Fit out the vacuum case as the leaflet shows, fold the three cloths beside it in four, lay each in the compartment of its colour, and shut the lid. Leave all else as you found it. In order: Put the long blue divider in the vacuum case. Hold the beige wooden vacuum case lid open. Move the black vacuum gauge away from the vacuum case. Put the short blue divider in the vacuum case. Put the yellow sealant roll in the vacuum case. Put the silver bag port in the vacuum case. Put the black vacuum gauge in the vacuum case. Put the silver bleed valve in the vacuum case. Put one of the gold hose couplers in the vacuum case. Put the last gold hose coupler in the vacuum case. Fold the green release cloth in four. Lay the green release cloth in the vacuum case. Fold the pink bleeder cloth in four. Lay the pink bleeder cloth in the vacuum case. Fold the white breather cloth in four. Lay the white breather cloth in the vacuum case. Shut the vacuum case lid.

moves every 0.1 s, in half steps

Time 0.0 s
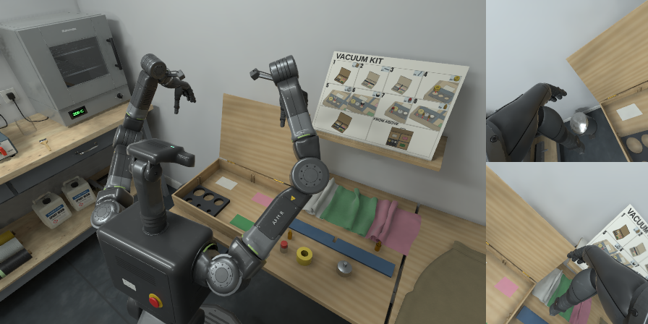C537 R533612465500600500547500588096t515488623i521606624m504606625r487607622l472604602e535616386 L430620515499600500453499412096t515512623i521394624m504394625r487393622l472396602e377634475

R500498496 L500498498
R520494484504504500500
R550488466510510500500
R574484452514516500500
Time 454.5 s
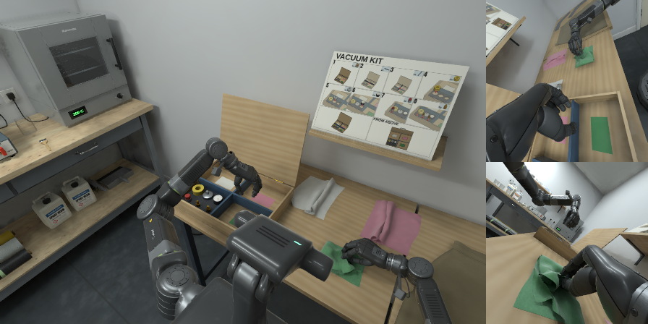C537 R579717391446574539441433544000t511537624i521550626m504552626r487549623l472549609e607701289 L493680439499600500401499514032t515477624i521430625m504430626r487429622l473428609e414668408

R506504494
R502502496
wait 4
Rt505519493i499491496m500496497r501502499l500503500
Rt504506498i500503500m500504499r501507499l499508501
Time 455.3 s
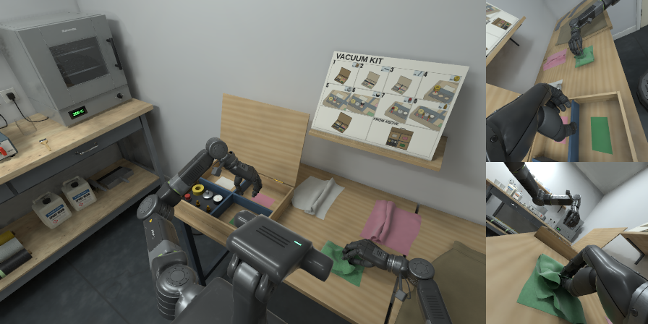C537 R579717391446574539441433544000t511537624i521550626m504552626r487549623l472549609e607701289 L493680439499600500401499514032t515477624i521430625m504430626r487429622l473428609e414668408

Rt504494500i500511500m500511499r500517501l500515500
Rt503490501i500515501m500511500r501512500
Rt502488501i499513499m500510500r500510499
Rt500494500i500506499m500504500l501506500
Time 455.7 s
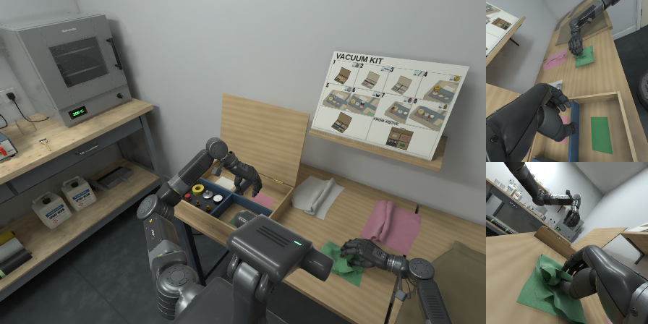C537 R579717391446574539441433544019t515530624i521564626m504564625r488563622l472564609e607701289 L493680439499600500401499514032t515477624i521430625m504430626r487429622l473428609e414668408

Ri500501499
Rt500501500i500499500m500499500
hold
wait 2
R504496494496500496500
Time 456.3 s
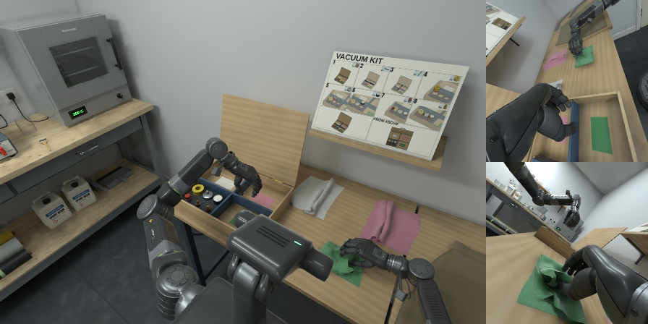C537 R579717391446574539441433544021t515529624i521565625m504565625r487566621l473568609e607701289 L493680439499600500401499514032t515477624i521430625m504430626r487429622l473428609e414668408

R508492492494500492500
R510490490492500488500
R508492490492500486500
R504490494488500484500
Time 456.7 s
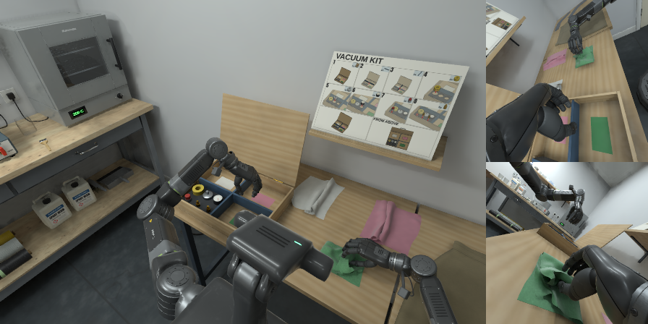C537 R581716389452580535436440548021t515529624i521565625m504565625r487566621l473568609e609697288 L493680439499600500401499514032t515477624i521430625m504430626r487429622l473428609e414668408

R498488500486500480500
R496488502484500478500e514456516
R496488502484500476500
R496488502484500476500
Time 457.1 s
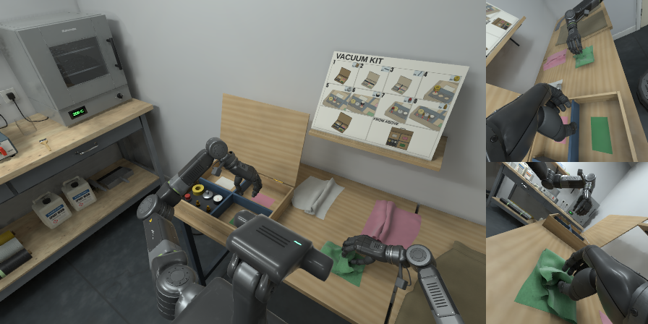C537 R581715389463589527429454553021t515529624i521565625m504565625r487566621l473568609e612689290 L493680439499600500401499514032t515477624i521430625m504430626r487429622l473428609e414668408

R494488502484500476500
R494488502484500476500
R494488500484500478500
R496492500490500486500
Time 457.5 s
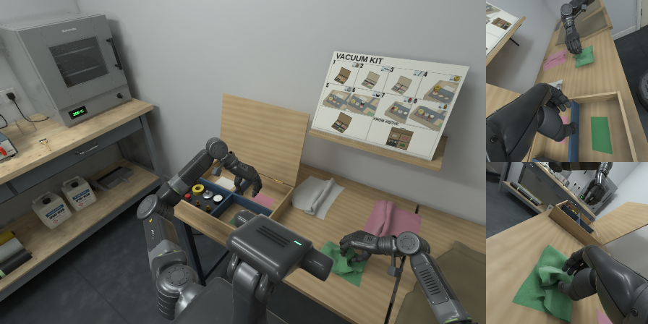C537 R580713390481597514422476558021t515529624i521565625m504565625r487566621l473568609e613682295 L493680439499600500401499514032t515477624i521430625m504430626r487429622l473428609e414668408

hold
hold
hold
R496494500492500490500t500499500i500501500m500501500r500501500l500501500
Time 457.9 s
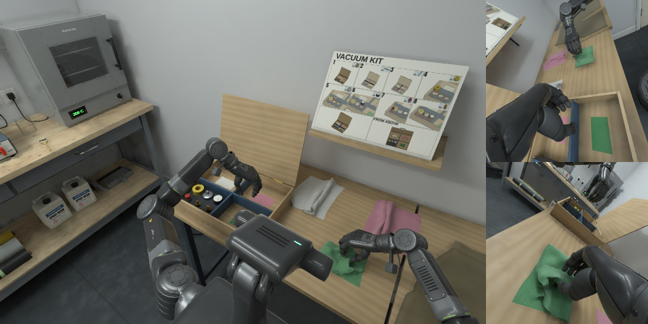C537 R580713390483598512421479558021t515529624i521565625m504565625r487566621l473568609e613681296 L493680439499600500401499514032t515477624i521430625m504430626r487429622l473428609e414668408

R492492502484500480500t500493500i500507500m500507500r500506500l500507500
R490490504482500474500t500487500i500512500m500513500r500512500l500512500
R492492504482500474500t500483500i500516500m500517500r500513501l500513500
R494490504482500472500i500512500r500512500
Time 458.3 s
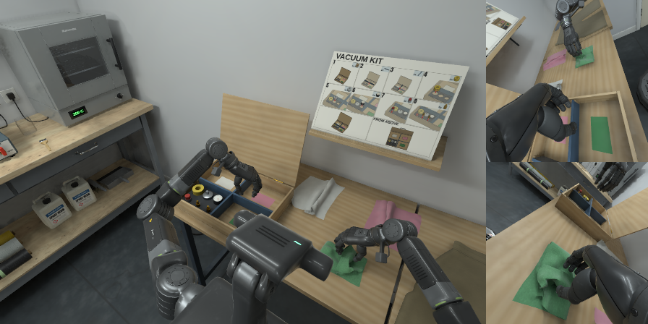C537 R579712391499600500420499560043t515518625i521576625m504576625r487576621l473578610e612674303 L493680439499600500401499514032t515477624i521430625m504430626r487429622l473428609e414668408

R494490502482500472500l500506500e486458542
R492490502482500474500l500504500e482458542
R492494502482500476500
R494502502490500484500
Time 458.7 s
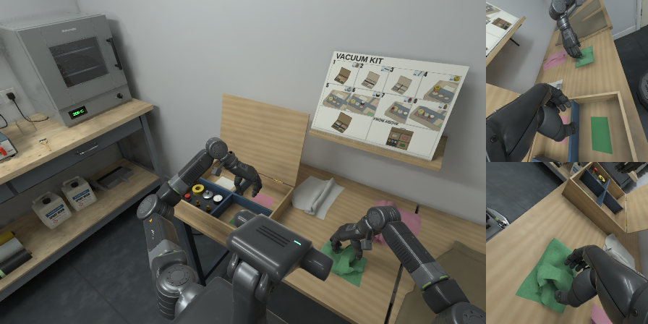C537 R578711391518597486422522558057t515511624i521583625m504583625r487583621l473585609e608666311 L493680439499600500401499514032t515477624i521430625m504430626r487429622l473428609e414668408

R496514498
R498518498
R498518498
R498518500
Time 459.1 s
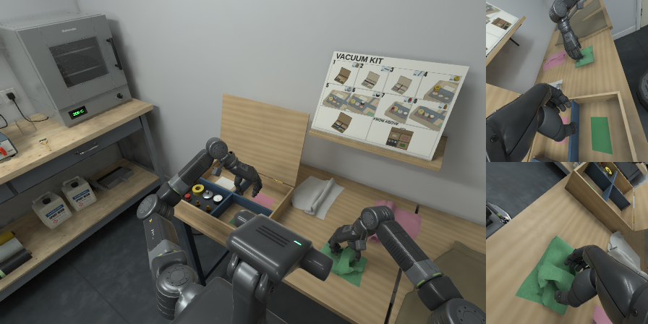C537 R578714391520597485422525558057t515511624i521583625m504583625r487583621l473585609e608667312 L493680439499600500401499514032t515477624i521430625m504430626r487429622l473428609e414668408

R498516500
R498510500
hold
hold
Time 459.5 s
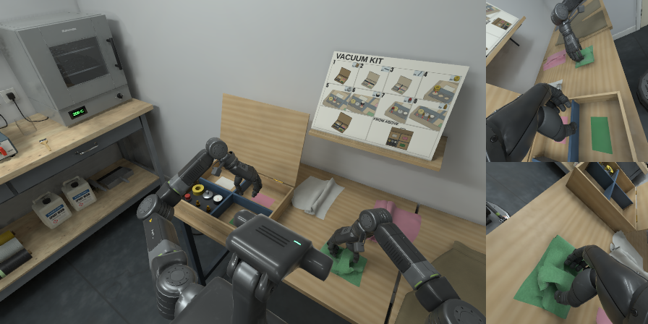C537 R577717392520597485422525558057t515511624i521583625m504583625r487583621l473585609e607669313 L493680439499600500401499514032t515477624i521430625m504430626r487429622l473428609e414668408

hold
R506498494
R512498490
R514498488
R514498486
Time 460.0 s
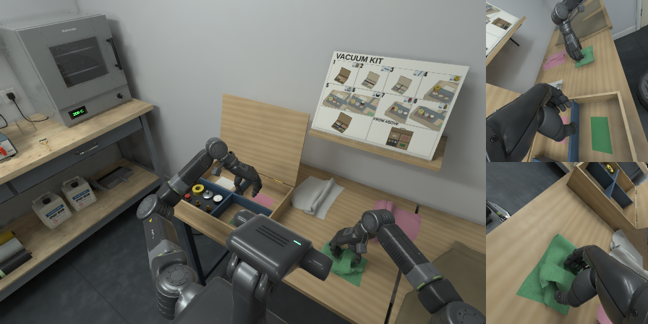C537 R579717391520597485422525558057t515511624i521583625m504583625r487583621l473585609e608669311 L493680439499600500401499514032t515477624i521430625m504430626r487429622l473428609e414668408

R514498488
R514498488
R512498488
R512498488
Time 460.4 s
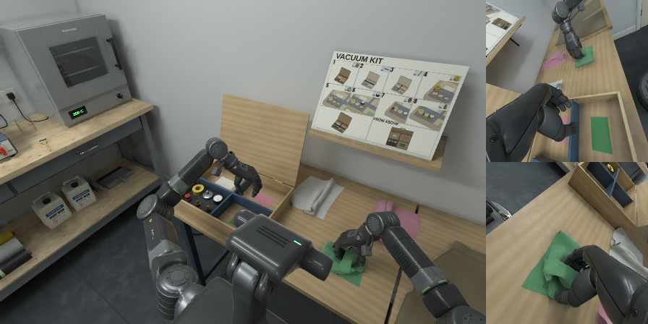C537 R582717389520597485422525558057t515511624i521583625m504583625r487583621l473585609e609669309 L493680439499600500401499514032t515477624i521430625m504430626r487429622l473428609e414668408

R512498488
R512498488
R512496490
R512496490
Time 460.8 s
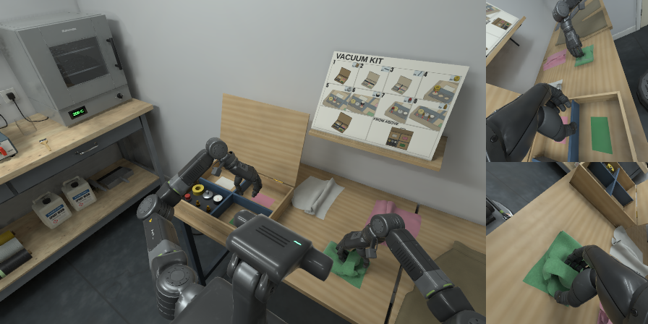C537 R584717387520597485422525558057t515511624i521583625m504583625r487583621l473585609e611669307 L493680439499600500401499514032t515477624i521430625m504430626r487429622l473428609e414668408

R514496490
R512496490
R512496490
R512496490
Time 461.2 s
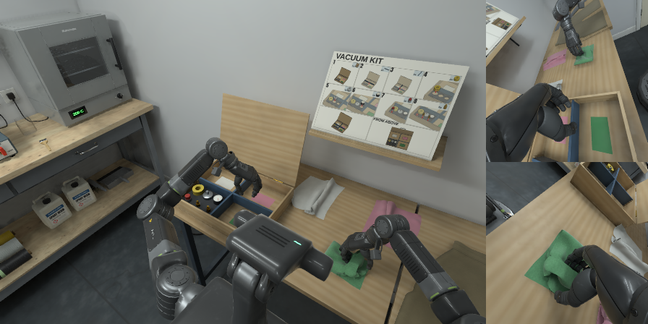C537 R587717385520597485422525558057t515511624i521583625m504583625r487583621l473585609e612669305 L493680439499600500401499514032t515477624i521430625m504430626r487429622l473428609e414668408

R512496488
R510496490e504492494
R508498492
R504498496
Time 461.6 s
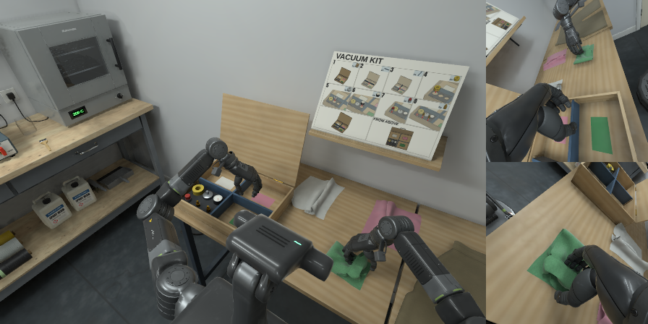C537 R589716384520597485422525558057t515511624i521583625m504583625r487583621l473585609e613668303 L493680439499600500401499514032t515477624i521430625m504430626r487429622l473428609e414668408

hold
hold
hold
R502490496502500504500 L528504482500506500500
R506482494504500508500 L556512468500510500500
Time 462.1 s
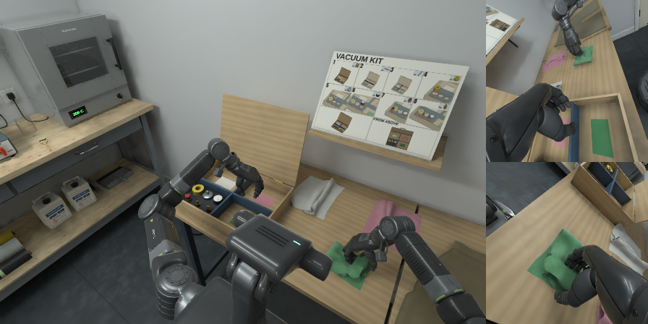C537 R589715383519597486422523558057t515511624i521583625m504583625r487583621l473585609e613668303 L496681437499600500401499517032t515477624i521430625m504430626r487429622l473428609e415668409

R508478494506500510500 L570518460500512500500
R508478494508500508500 L568518460500512500500
R506478492508500508500 L566518460500514500500
R506478492506500510500 L566518460500514500500
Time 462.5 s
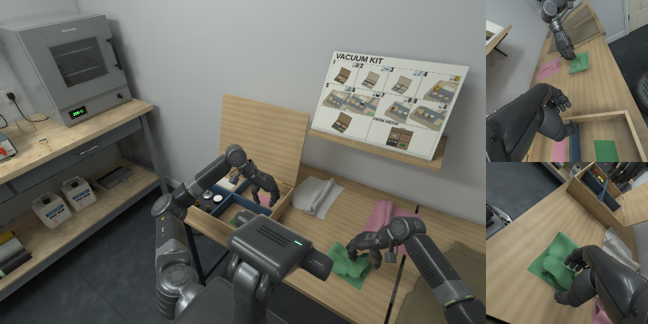C537 R590711383513599491421515559057t515511624i521583625m504583625r487583621l473585609e614668299 L510685429499600500403499526032t515477624i521430625m504430626r487429622l473428609e424671412

R512484488506500512500 L572522458502514500500
R520490486508500512500 L576524458502514498500
R522494482510500512500 L578526456500516498500e560514510
R522494482510500512500 L576524458500516500500e564510508
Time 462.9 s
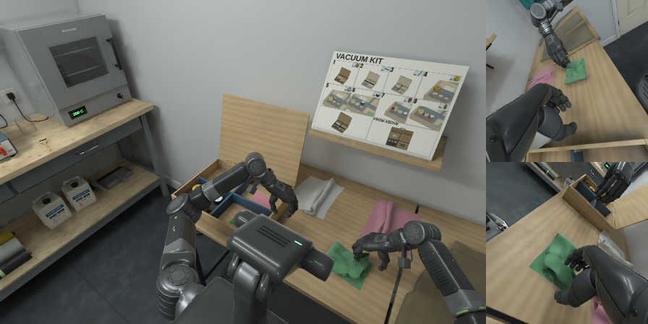C537 R594709380504600497420505560057t515511624i521583625m504583625r487583621l473585609e616670294 L526691421499600500407499536032t515477624i521430625m504430626r487429622l473428609e436675414

R520494482510500512500 L574524458500516500500e568510506
R520494484508500512500 L574526460500516498500e568514502
R520496482508500512500 L574528458500516498500e570514500
R520494484510500512500 L574526458500516500500
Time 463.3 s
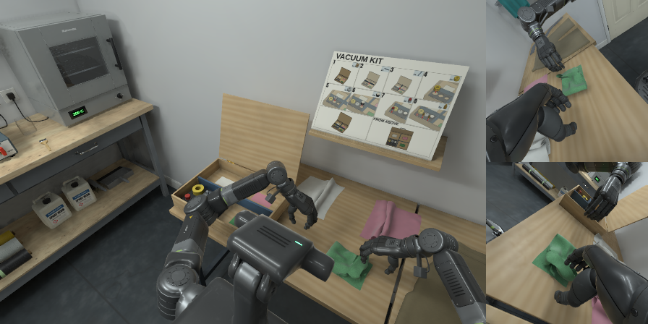C537 R598709377495600504420494559057t515511624i521583625m504583625r487583621l473585609e617673288 L542697412499600500412499547032t515477624i521430625m504430626r487429622l473428609e450677415

R522496482508500512500 L574526458500516500500
R520494484508500512500 L572528458500516498500
R512496488 L558530464500512498500
R502498496 L540532474
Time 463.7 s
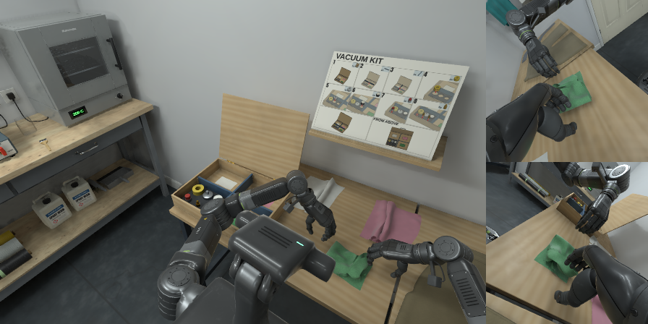C537 R602708374488599508421486559057t515511624i521583625m504583625r487583621l473585609e618675284 L556703404499600500417499555032t515477624i521430625m504430626r487429622l473428609e465680412

R496498500500500500500 L532534480500504500500
L530534480500506498500
L532532478500506498500
L528528480502504500500
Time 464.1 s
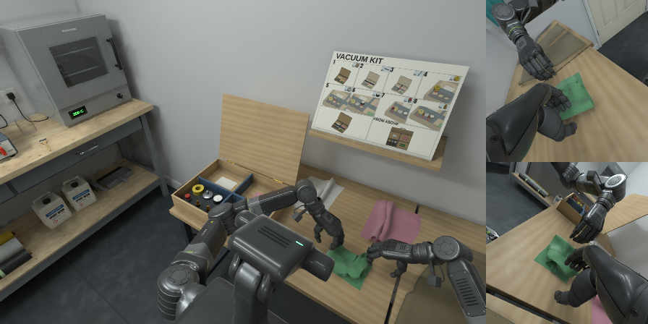C537 R601708375488599508421486559057t515511624i521583625m504583625r487583621l473585609e618675284 L563711400499600500419499558032t515477624i521430625m504430626r487429622l473428609e471683410

L518518488502502500500
hold
hold
hold
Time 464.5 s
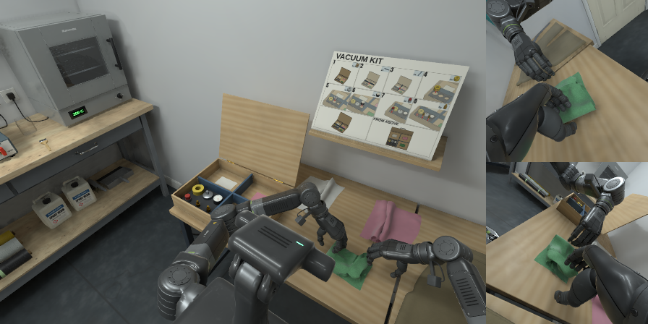C537 R601708375488599508421486559057t515511624i521583625m504583625r487583621l473585609e618675284 L565712399499600500419499559032t515477624i521430625m504430626r487429622l473428609e473684409

hold
hold
R496498500 L496496500
R494498500
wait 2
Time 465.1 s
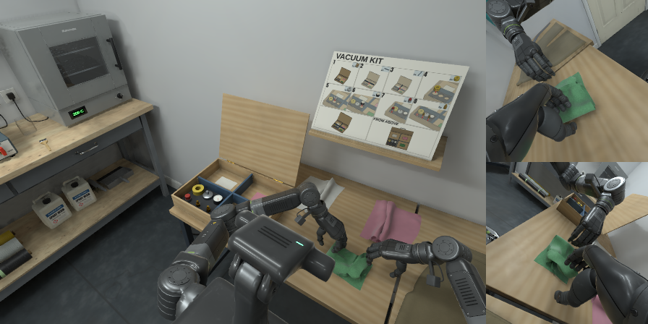C537 R601708375488599508421486559057t515511624i521583625m504583625r487583621l473585609e618675284 L564712399499600500419499559032t515477624i521430625m504430626r487429622l473428609e473684409

L498498500
hold
L498504500498502498500
L502512498496502496500
L504518496496504494500
L504520494496504492500
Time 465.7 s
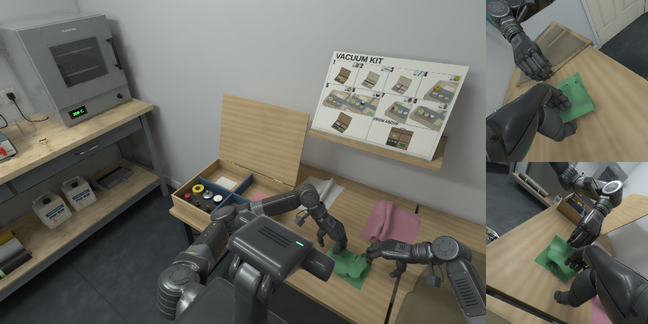C537 R601708375488599508421486559057t515511624i521583625m504583625r487583621l473585609e618675284 L565715399501600498420502560032t515477624i521430625m504430626r487429622l473428609e473686408

L504520494496504492500
L502520494496504494500
L502516496496504496500
L500514496
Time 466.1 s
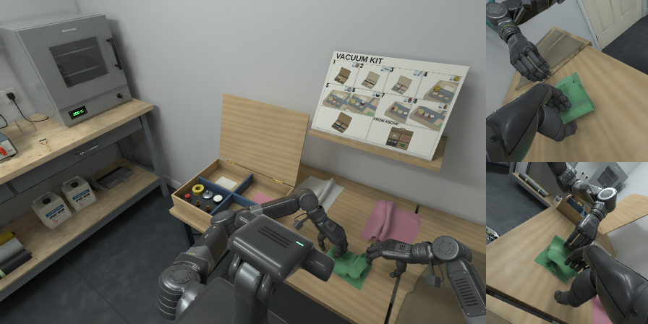C537 R601708375488599508421486559057t515511624i521583625m504583625r487583621l473585609e618675284 L566719398505600495422507562032t515477624i521430625m504430626r487429622l473428609e472690407

L500510498
L498510500e498500500
L498508500
hold
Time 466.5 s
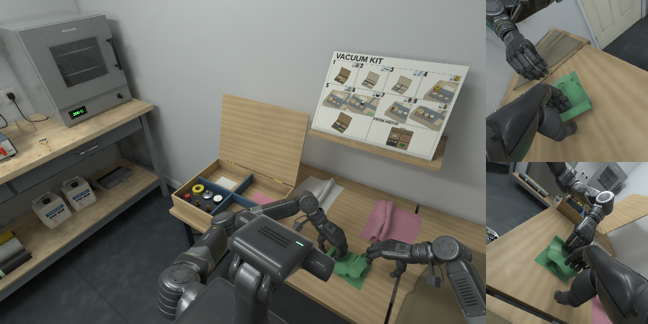C537 R601708375488599508421486559057t515511624i521583625m504583625r487583621l473585609e618675284 L567721398506600495422508563031t515476624i521430625m504430626r487429622l473428609e472690407

hold
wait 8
Lt500495500i500505500m500506500r500505500l500505500
hold
Li500505500m500506500r500505500l500505500
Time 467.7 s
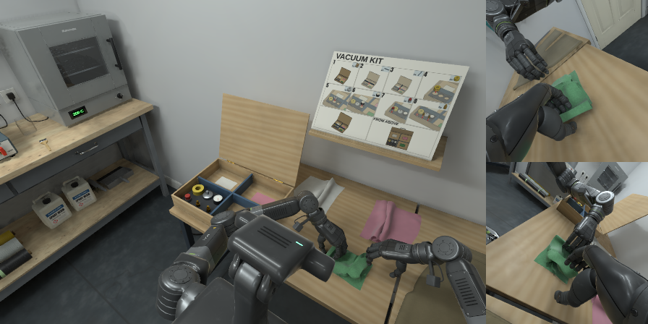C537 R601708375488599508421486559057t515511624i521583625m504583625r487583621l473585609e618675284 L567721398505600495422507563025t515474624i521433625m504434626r487433622l472431609e472690407

Lt500496500i500505500m500506500r500505500l500505500
L498498498t500496500i500505500m500506500r500505500l500505500
Lt500496500i500505500m500506500r500505500l500505500
Lt500496500i500505500m500506500r500505500l500505500
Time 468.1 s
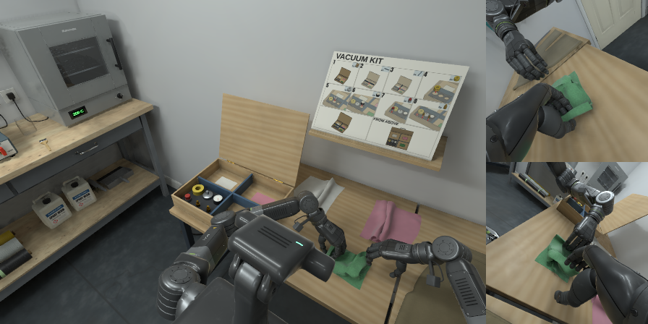C537 R601708375488599508421486559057t515511624i521583625m504583625r487583621l473585609e618675284 L567721398506600495422508563015t515470624i521439625m504441626r487438622l472437609e472690407

L496500500t500496500i500505500m500506500r500505500l500505500
Lt500495500i500505500m500506499r500505500l500505500
Lt500495500i500505500m500507499r500505500l500506500
L498500500t500494500i500506500r500505500l500506500
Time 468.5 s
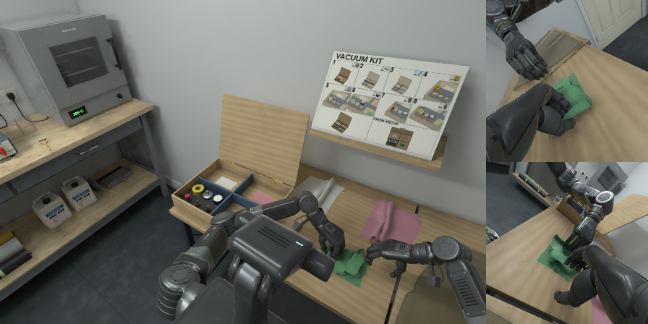C537 R601708375488599508421486559057t515511624i521583625m504583625r487583621l473585609e618675284 L566721398506600495422508563007t515467625i521444626m504447626r487444622l472443609e472690407

Lt500493500i500507500m500506500r500505500l500506500
Lt500497499i500508498m501506499r500505500l501506500
Lt500492498i500505498m501502499r500506500
Lt501482494i499509496m501505497
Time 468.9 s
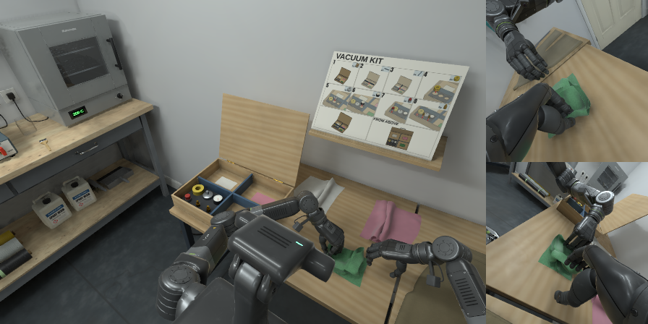C537 R601708375488599508421486559057t515511624i521583625m504583625r487583621l473585609e618675284 L567721398506600495422508563001t515467625i521451625m504451626r487451622l472450610e472690407

Lt503472490i499511495m500507496
Lt503470489i498512495
Li498512495m501508496
hold
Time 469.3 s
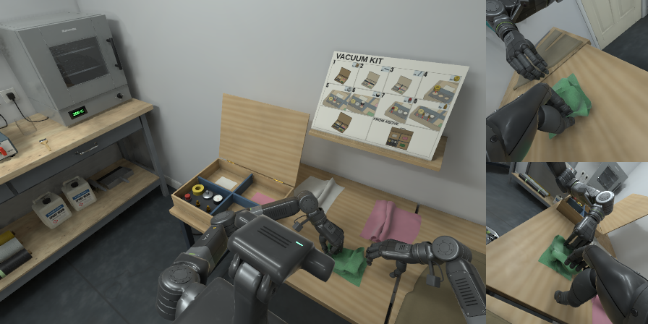C537 R601708375488599508421486559057t515511624i521583625m504583625r487583621l473585609e618675284 L566721398506600495422508563000t514465625i518451625m503451626r487453622l473451609e472690407

hold
hold
hold
L498500498
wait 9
R494498502498500496500t500495500i500505500m500505500r500506500l500505499 L496498500492500490500
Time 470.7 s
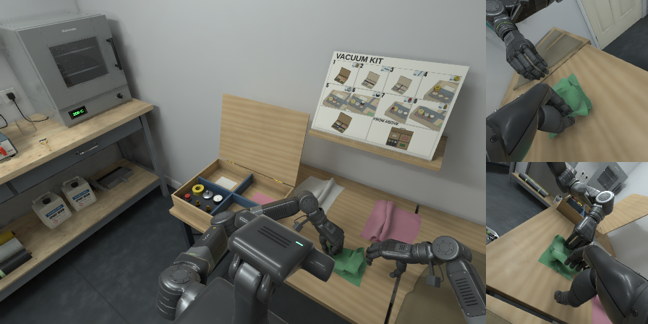C537 R601708375489599508421486559057t515510624i521583625m504583625r487583621l473585609e618675284 L567721398506600494422508563000t514465625i520450625m504450626r487453622l473451609e472690407

R488498502494500492500t500489500i500511500m500510500r500511500l500509498 L494498502486500480500
R484496504492500490500t500484500i500516500m500515500r500516500l500513496 L492498504484500478500
R484496504492500488500t500486500i500510501m500514500r500513500l500511496 L494498502484502478500
R486498502492500490500i500508500e500482514 L494498502484502476500
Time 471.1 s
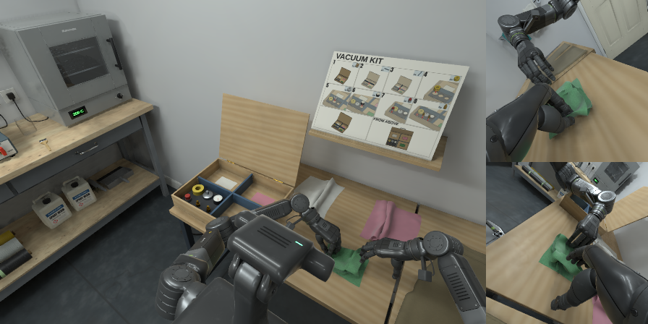C537 R599708375495600503420494560087t515495625i521598626m504598625r487599622l472598606e618673286 L566721398520597484425525561000t514464625i520450625m504450626r487453622l473451609e467696406

R486498504494500490500 L494498502484500478500
R478502510494500490500 L494498502484500482500
R468506518492500488500 L496500500488500484500
R462508522492500488500 L494510498488500488500
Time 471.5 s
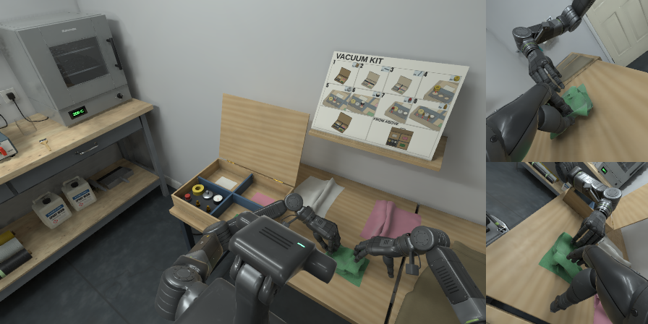C537 R595710378503600497420504560094t515492624i521601626m504601625r487601621l473599605e617670290 L567718399532592476430540559000t514464625i520450625m504450626r487453622l473451609e464700404

R500496498502500502500 L496498502500500500500
hold
hold
hold
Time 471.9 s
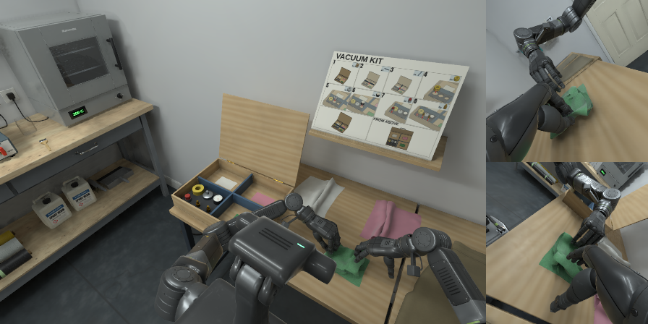C537 R596709377501600499420501560094t515492624i521601626m504602625r487601621l473599605e617671290 L567718399533591476430540559000t514464625i520450625m504450626r487453622l473451609e464700404

hold
L498498500500500500500
Le498488508
Le494480512
Le492476512
